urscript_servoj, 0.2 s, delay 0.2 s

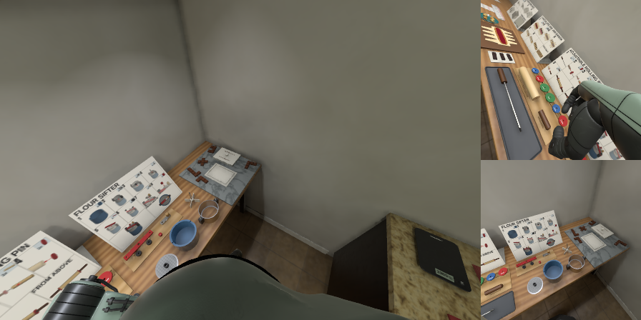R joints -60 4 137 6 -104 -6, 263 391 258, 0 0 -100, 36 93 0, 18, tips 22 30 129, 23 82 130, 8 52 90, -13 48 80. Torso joints 796. Base. Head -22 46. Camera 104 -29 917, 64 -26 -72, -37 -93 0
servoj([-1.0436, 0.0688, 2.3880, 0.0973, -1.8161, -0.1051])
rq_move(214)
set_thumb([0.022, 0.030, 0.129])
set_index([0.023, 0.082, 0.130])
set_middle([0.008, 0.052, 0.090])
set_ring([-0.013, 0.048, 0.080])
set_torso([0.796])
set_base([0.000, 0.000, 0.0000])
set_head([-0.3770, 0.8057])

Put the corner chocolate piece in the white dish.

servoj([-1.0380, 0.0673, 2.3887, 0.1020, -1.8158, -0.1076])
set_index([0.023, 0.083, 0.130])
set_middle([0.008, 0.053, 0.090])
set_ring([-0.013, 0.049, 0.080])
set_base([0.030, -0.002, -0.1539])
